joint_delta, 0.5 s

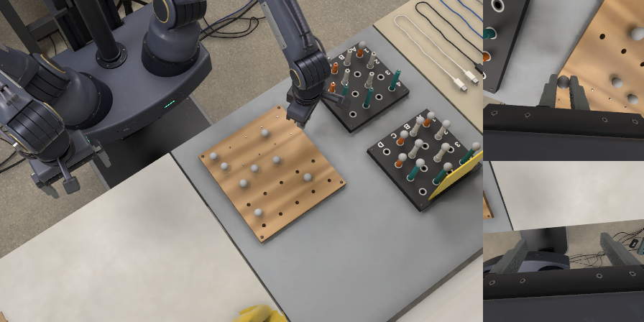R joints -11 4 4 94 -20 87 16, 384 -225 1060, 0 0 -100, 0 -100 0, 110. L joints 4 26 -3 95 -22 59 30, 476 293 878, 0 0 -100, 43 -90 0, 18. Torso joints 430. Base. Camera 939 -141 2063, -36 19 -92, 56 83 -5

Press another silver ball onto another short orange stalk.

R500501500499500500500500 L629411465522525509314482 B500500500
